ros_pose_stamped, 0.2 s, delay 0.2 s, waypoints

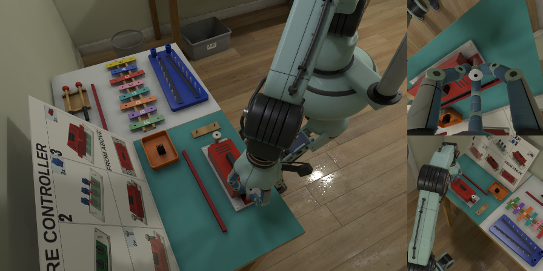R 393 354 866, 0 0 -100, 84 54 0, 18, tips 0 -16 146, 15 10 146, -14 10 146. Camera 573 555 1420, -19 -56 -81, -94 33 -1
pose: {position: {x: 0.3933, y: 0.3541, z: 0.8657}, orientation: {x: 0.478, y: 0.879, z: -0.001, w: 0.001}}
gripper: {position: 0.0183}
thumb: {thumb_x: 0.0000, thumb_y: -0.0160, thumb_z: 0.1458}
index: {index_x: 0.0150, index_y: 0.0099, index_z: 0.1457}
middle: {middle_x: -0.0143, middle_y: 0.0102, middle_z: 0.1458}

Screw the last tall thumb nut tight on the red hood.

pose: {position: {x: 0.3940, y: 0.3550, z: 0.8659}, orientation: {x: 0.514, y: 0.858, z: -0.001, w: 0.001}}
gripper: {position: 0.0045}
thumb: {thumb_x: 0.0000, thumb_y: 0.0000, thumb_z: 0.1375}
index: {index_x: -0.0058, index_y: 0.0047, index_z: 0.1356}
middle: {middle_x: 0.0019, middle_y: -0.0046, middle_z: 0.1348}
